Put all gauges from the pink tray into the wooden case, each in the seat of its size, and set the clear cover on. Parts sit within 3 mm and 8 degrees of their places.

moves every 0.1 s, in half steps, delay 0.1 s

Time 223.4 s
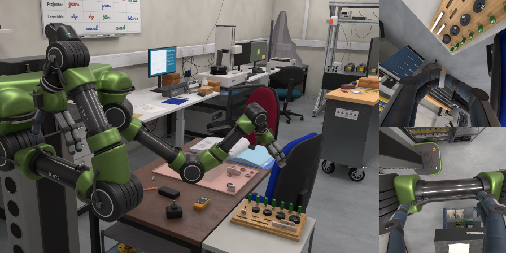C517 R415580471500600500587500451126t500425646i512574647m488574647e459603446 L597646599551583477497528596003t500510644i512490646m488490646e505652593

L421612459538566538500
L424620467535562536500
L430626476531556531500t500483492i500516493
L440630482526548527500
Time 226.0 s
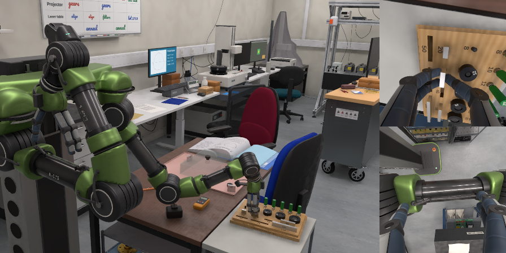C517 R415580471500600500587500451126t500425646i512574647m488574647e459603446 L577697592504599487545510589003t500511644i512490646m488491646e487669588

L506512497508500515500
L501510499
L500504500
hold
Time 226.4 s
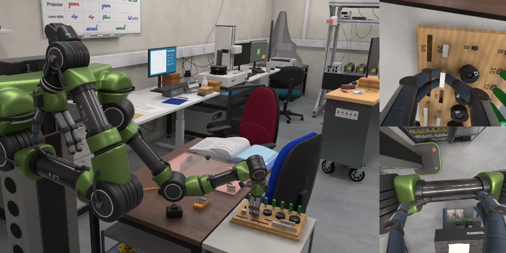C517 R415580471500600500587500451126t500425646i512574647m488574647e459603446 L578699592496600491545510589003t500511644i512490646m488491646e490667587

hold
hold
Lt500491497i500508497m500508497
Lt500499500i500501500m500501500
L497498500t500501500i500499500m500499500
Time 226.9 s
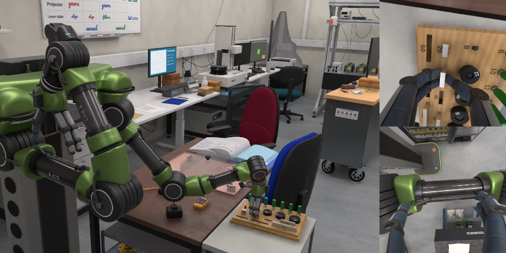C517 R415580471500600500587500451126t500425646i512574647m488574647e459603446 L578699592496600491545510589004t500511645i512490646m488490646e490667587

Lt500502500i500497500m500497500
Lt500502499
hold
Li500498500m500499500
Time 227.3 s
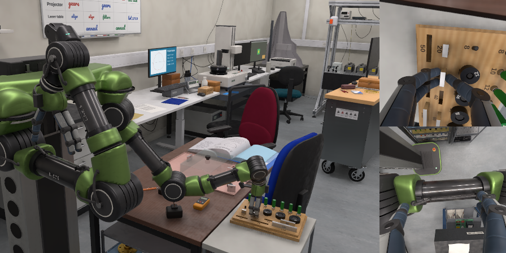C517 R415580471500600500587500451126t500425646i512574647m488574647e459603446 L578699592496600491545510589011t500514644i512486646m488487646e490667587

Lt500501501m500498500
Lt500501501
Lt500501501i500499500
Lt500501500m500499500
hold
L499486501
L497464506
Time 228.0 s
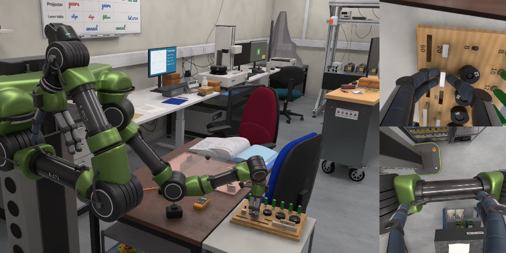C517 R415580471500600500587500451126t500425646i512574647m488574647e459603446 L578699592496600491545510589014t500516645i512485647m488485646e490667587

L492440526500496500500
L482426557500494497500
L474426590498490496500
L466438619497486494500
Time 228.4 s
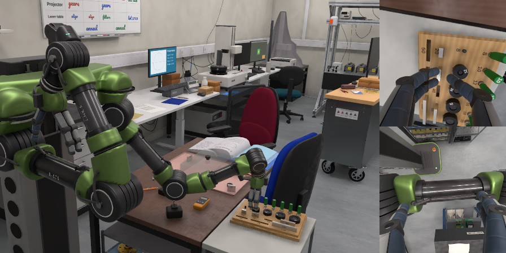C517 R415580471500600500587500451126t500425646i512574647m488574647e459603446 L576688601498600491542510590014t500516645i512485647m488485646e491666590

L461456636497484494500t500502500i500498500m500498500
L458472644497484494500
L459484647498484496500
L457492649500484494500
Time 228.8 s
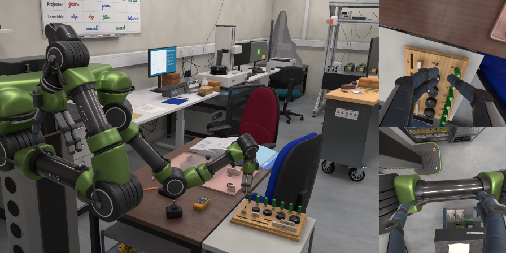C517 R415580471500600500587500451126t500425646i512574647m488574647e459603446 L570684621501599489535510593017t500518645i512484647m488483646e489668599

L457498649500484494500
L457506649498484493500
L458516644498484493500
L462530634500484494500
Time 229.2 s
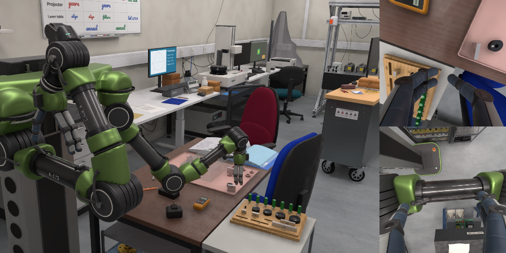C517 R415580471500600500587500451126t500425646i512574647m488574647e459603446 L564685644505599488527510596017t500518645i512483647m488483647e485669609

L467542609500486494500
L476550576
L485546543
hold
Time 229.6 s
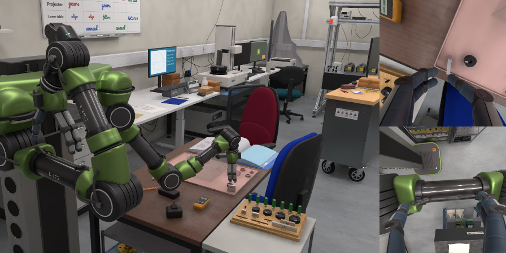C517 R415580471500600500587500451126t500425646i512574647m488574647e459604446 L560693659508599488521510597017t500518645i512483647m488483647e481670614

L496514507
hold
hold
hold
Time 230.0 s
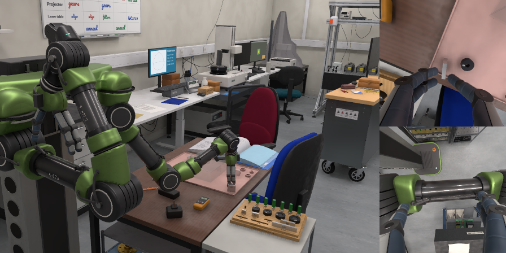C517 R415580471500600500587500451126t500425646i512574647m488574647e459604446 L560694660508599488521510597017t500518645i512483647m488483647e480670614

hold
L499514499
L499530499
L499540499
L497538500
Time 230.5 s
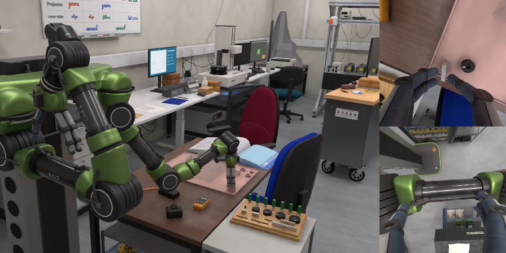C517 R415580471500600500587500451126t500425646i512574647m488574647e459604446 L560699659508599488521510597017t500518645i512483647m488483647e479671614

hold
L497512500
hold
Lt500497500i500504500m500504500
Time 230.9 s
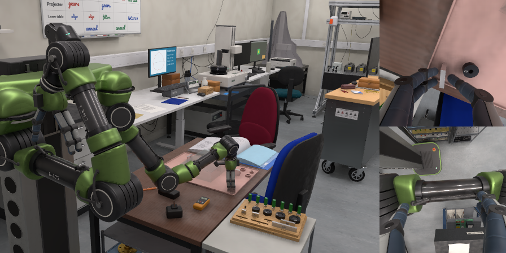C517 R415580471500600500587500451126t500425646i512574647m488574647e459604446 L560701660508599488521510597017t500518645i512483647m488483647e478672613

Lt500496500i500505500m500505500
Lt500496500i500505500m500505500
Lt500496500i500505500m500505500
Lt500496500i500505500m500505500
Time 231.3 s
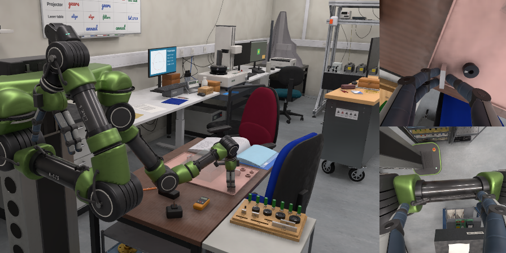C517 R415580471500600500587500451126t500425646i512574647m488574647e459604446 L560701660508599488521510597008t500513645i512488647m488488647e478672613

Lt500496500i500505500m500505500
Lt500496498i500503498m500503498
Lt500489494i500509495m500509495
Lt500482490i500514493m500514493
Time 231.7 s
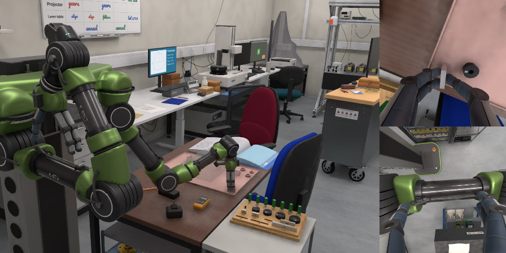C517 R415580471500600500587500451126t500425646i512574647m488574647e459604446 L560701660508599488521510597005t500512645i512490646m488490646e478672613

Lt500481490i500515493m500515493
Li500515493
L499494499
L499490499
L499484499
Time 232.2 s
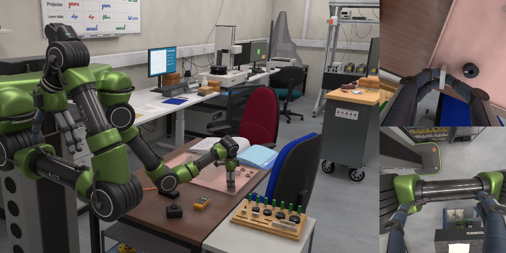C517 R415580471500600500587500451126t500425646i512574647m488574647e459604446 L560701660508599488521510597003t500511644i512490646m488490646e478672613

L497478500
L497472500
L497470500
L497474500
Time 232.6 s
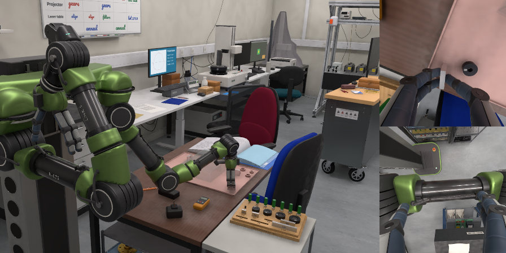C517 R415580471500600500587500451126t500425646i512574647m488574647e459604446 L560698660508599488521510597003t500511644i512490646m488490646e479671614

hold
hold
hold
hold
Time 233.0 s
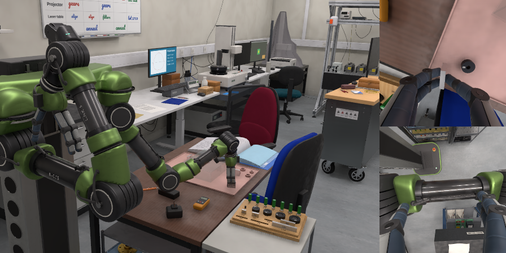C517 R415580471500600500587500451126t500425646i512574647m488574647e459604446 L560696660508599488521510597003t500511644i512490646m488490646e479671614

L501474493
L505452483
L517430456500504497500
L526424425501508496500
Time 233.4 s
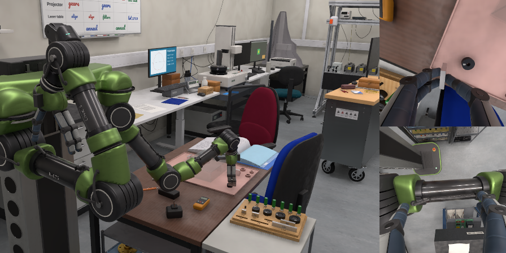C517 R415580471500600500587500451126t500425646i512574647m488574647e459604446 L561691657509599488521510597003t500511644i512490646m488490646e481670614

L537430398500512494500
L545442378500512494500
L550460367500514494500
L553476361498514493500
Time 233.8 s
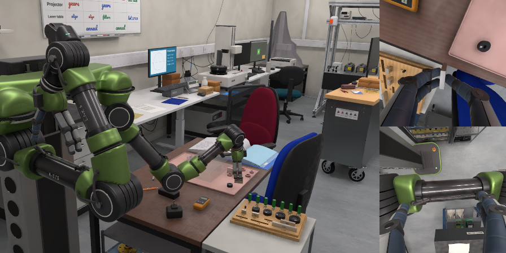C517 R415580471500600500587500451126t500425646i512574647m488574647e459604446 L569681637511599488529508595003t500511644i512490646m488490646e486668608

L554486359500514492500
L554492359500514492500
L553496358498514493500
L554500357497516492500
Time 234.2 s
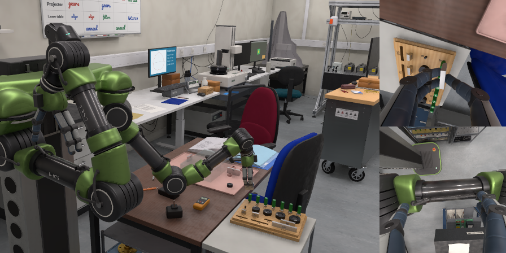C517 R415580471500600500587500451126t500425646i512574647m488574647e459603446 L577680618514598487535507593003t500511644i512490646m488490646e489667599

L553508358497516492500
L552520362497514492500
L548536372498514493500
L543550387498512493500
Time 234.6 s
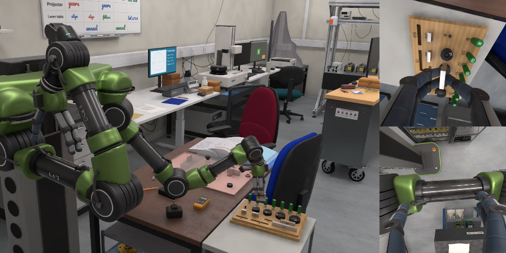C517 R415580471500600500587500451126t500425646i512574647m488574647e459603446 L586683596516597485543507590003t500511644i512490646m488490646e492666590

L531558417t500483492i500516493m500516493
L518558448
L508542474
L501522490499502499500
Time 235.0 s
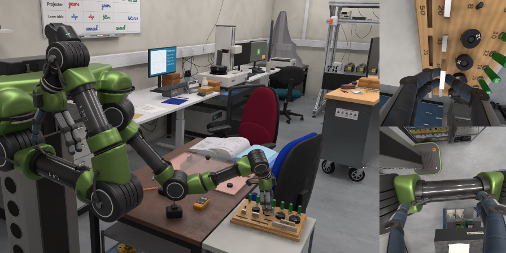C517 R415580471500600500587500451126t500425646i512574647m488574647e459603446 L591692586517597484546506588003t500511644i512491646m488491646e492666586

hold
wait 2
L497498500
hold
L497504500
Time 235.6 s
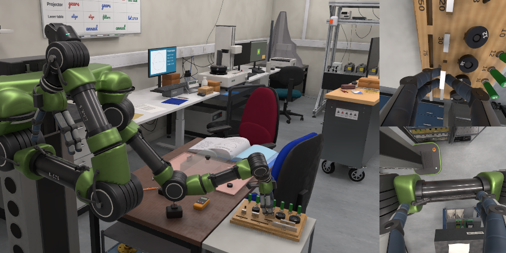C517 R415580471500600500587500451126t500425646i512574647m488574647e459603446 L591693585518597483547507588003t500511644i512491646m488491646e491666586

L497508500
L497512500
L497510500500500497500
L497506497
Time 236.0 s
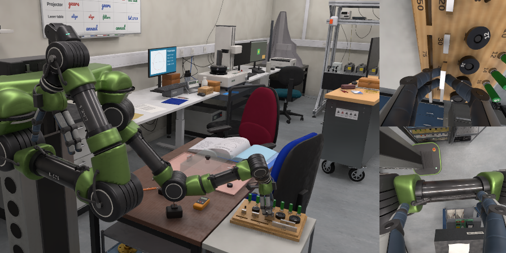C517 R415580471500600500587500451126t500425646i512574647m488574647e459603446 L591695585518597483547506588003t500511644i512491646m488491646e490667586

L496502496499500499500
L494502500494500503500
L493502504492500506500
L496504507495500512500
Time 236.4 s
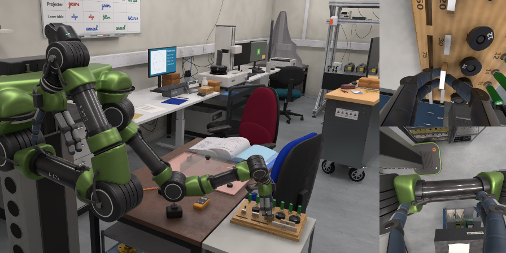C517 R415580471500600500587500451126t500425646i512574647m488574647e459603446 L590696585517597481547509588003t500511644i512491646m488491646e490667586

L502506504501500517500
L506508500506500520500
L507512496511500521500
L504512496508500515500
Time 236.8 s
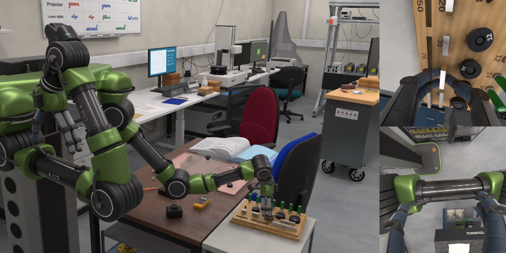C517 R415580471500600500587500451126t500425646i512574647m488574647e459603446 L591698585507598483546512588003t500511644i512491646m488491646e495663586

L501510499
L500504500
hold
hold
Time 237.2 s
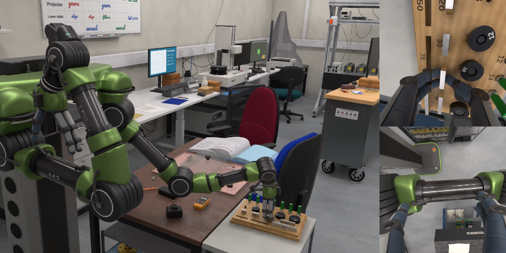C517 R415580471500600500587500451126t500425646i512574647m488574647e459603446 L592699585504599485545512588003t500511644i512491646m488491646e497661585

hold
Lt500487494i500512494m500512494
Lt500496498i500504498m500504498
L497498500t500501500i500499500m500499500
Lt500502500i500498500m500498500
Lt500502500i500497500m500497500
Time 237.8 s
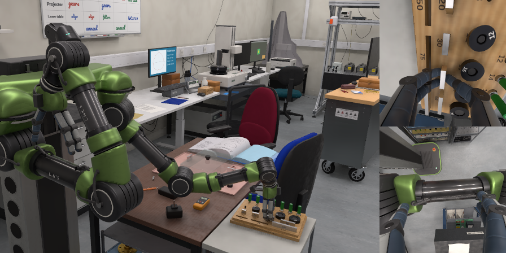C517 R415580471500600500587500451126t500425646i512574647m488574647e459603446 L592699585504599485545512588006t500513644i512489646m488489646e497661585

hold
Li500499500m500499500
Li500498500m500498500
Lt500501501i500498500
Lm500498500
L497494500t500502501
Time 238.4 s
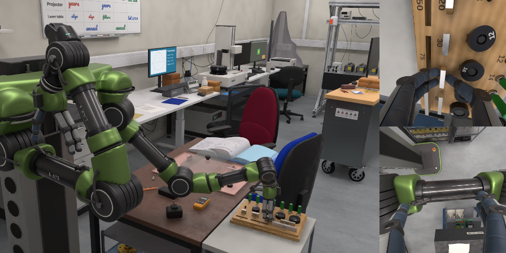C517 R415580471500600500587500451126t500425646i512574647m488574647e459603446 L592699585504599485545512588012t500514645i512485646m488485646e497661585

L499476501
L496450507
L494422524
L489402547
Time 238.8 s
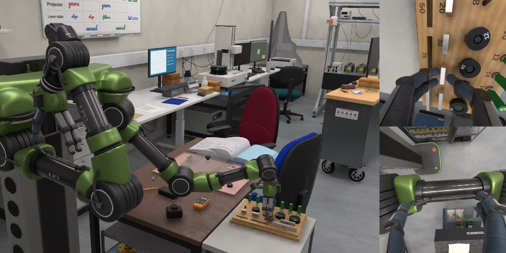C517 R415580471500600500587500451126t500425646i512574647m488574647e459603446 L591694586504599485546512588014t500516645i512485646m488485646e498660586

L484400578501502501500
L480406601t500502500i500498500m500498500
L476422620
L474438631500502500500
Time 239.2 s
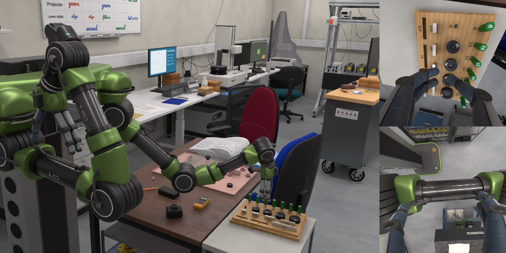C517 R415580471500600500587500451126t500425646i512574647m488574647e459603446 L588678603504599485546512588017t500518645i512484646m488483646e500658592

L472452638
L473464644501502499500
L471476645
L471486648503502500500
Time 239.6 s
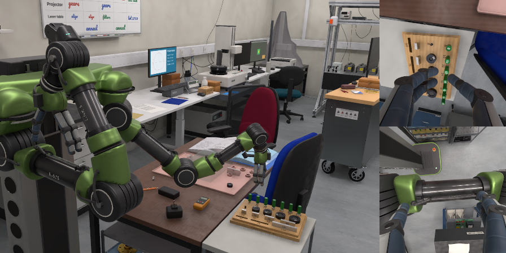C517 R415580471500600500587500451126t500425646i512574647m488574647e459603446 L585673622504599485547511588018t500518645i512483646m488483646e500657602

L471492648
L471496648501502499500
L470498647501502499500
L470498647
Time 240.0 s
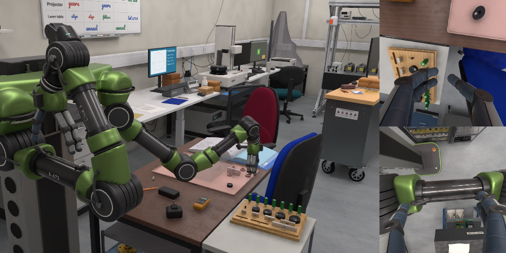C517 R415580471500600500587500451126t500425646i512574647m488574647e459603446 L580672649504599485548511587018t500518645i512483646m488483646e498656614

L470498647501502499500
L471498648
L470500647501502499500
L471502648
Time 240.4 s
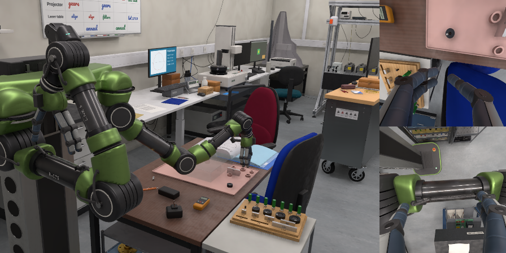C517 R415580471500600500587500451126t500425646i512574647m488574647e459603445 L577672669504599485549511587018t500518645i512483646m488483646e497652625

L470512647501502499500
L471522645501502499500
L471538640
L472550633504502498500
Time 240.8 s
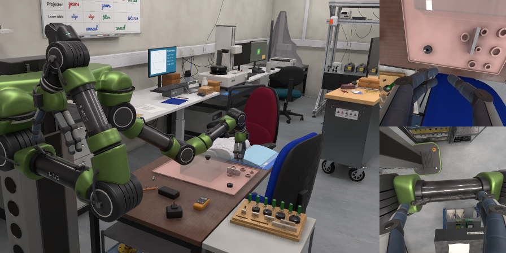C517 R415580471500600500587500451126t500425646i512574647m488574647e458604445 L572676692504599485550511586018t500518645i512483646m488483646e495646637

L474568616
L479580596
L485580563
L491570536501500499500
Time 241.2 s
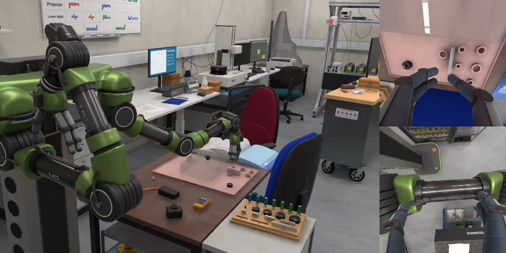C517 R415580471500600500587500451126t500425646i512574647m488574647e458604445 L569687709504599486551510586018t500518645i512483646m488483646e493640644

L493548516
hold
hold
hold
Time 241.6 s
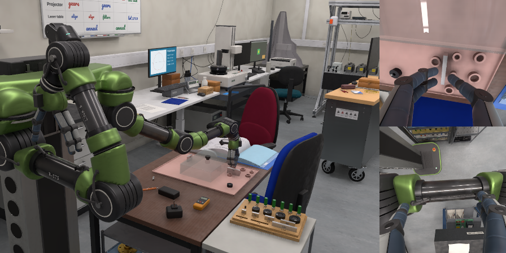C517 R415580471500600500587500451126t500425646i512574647m488574647e458604445 L569694711504599487551509586018t500518645i512483646m488483646e493640645

L499500499
hold
hold
L499514499
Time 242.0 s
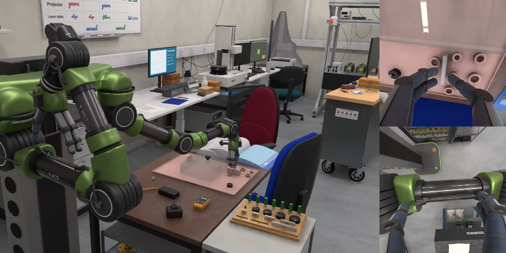C517 R415580471500600500587500451126t500425646i512574647m488574647e458604445 L569694711504599487551509586018t500518645i512483646m488483646e493640645

L497530497
L497540497
L497538497
L499524499
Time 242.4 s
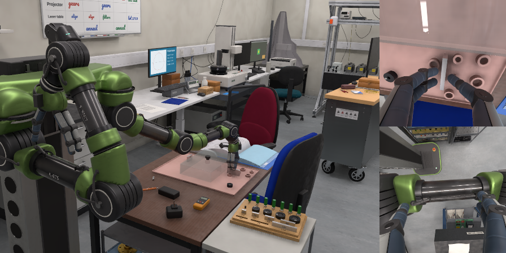C517 R415580471500600500587500451126t500425646i512574647m488574647e458604445 L569699711504599487551509586018t500518645i512483646m488483646e493640645

hold
hold
Lt500496500i500504500m500504500
Lt500495500i500505500
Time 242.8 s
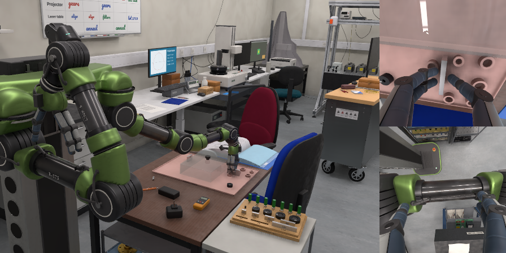C517 R415580471500600500587500451126t500425646i512574647m488574647e458604445 L569701710504599487551509586014t500516645i512485647m488485646e493639645

Lt500495500m500504500
Lt500495500i500505500m500505500
Lt500495500i500505500
Lt500500499i500502500m500505500
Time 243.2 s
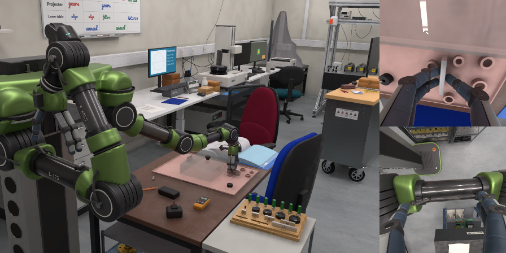C517 R415580471500600500587500451126t500425646i512574647m488574647e458604445 L569701711504599487551509586006t500512646i512489647m488488647e493639645

Lt500495497i500504498m500503498
Lt500485493i500511495m500510495
L497498500t500476487i500518491m500516491
Lt500475486i500519490m500518491
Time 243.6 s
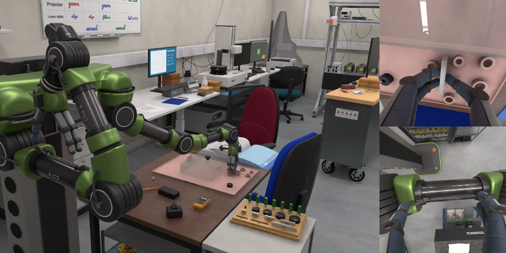C517 R415580471500600500587500451126t500425646i512574647m488574647e458604445 L569701710504599487551509586003t500510644i512490646m488490646e493639645

hold
L496492499t500477487
L496490499
L497482500
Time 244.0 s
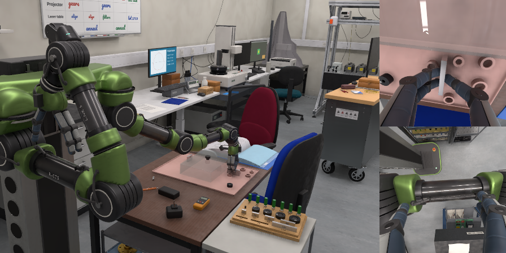C517 R415580471500600500587500451126t500425646i512574647m488574647e458604445 L569701711504599487551509586003t500510644i512490646m488490646e493640645

L499476499
L499470499
L497468497
L496474499
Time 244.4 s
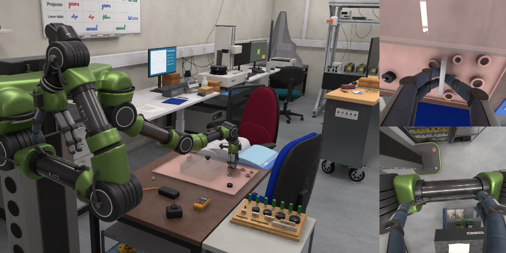C517 R415580471500600500587500451126t500425646i512574647m488574647e458604445 L569697710504599487551509586003t500510644i512490646m488490646e493640645

hold
hold
hold
hold
